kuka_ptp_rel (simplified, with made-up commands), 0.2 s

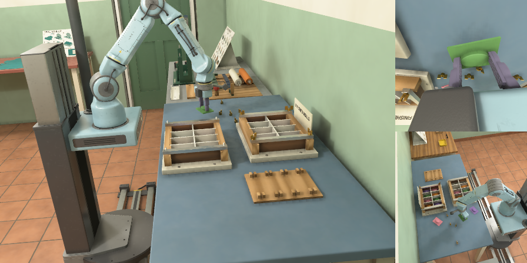R joints -17 34 -28 118 18 39 118, 500 -32 65, 1 0 -100, -36 93 0, 45. Torso joints 530. Base. Camera 404 -1569 603, 3 92 -39, 100 -6 -7

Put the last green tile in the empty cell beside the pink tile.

PTP_REL {A1 4.45, A2 -3.10, A3 0.08, A4 -1.71, A5 -5.83, A6 4.36, A7 -8.48}
GRIP(35.8)
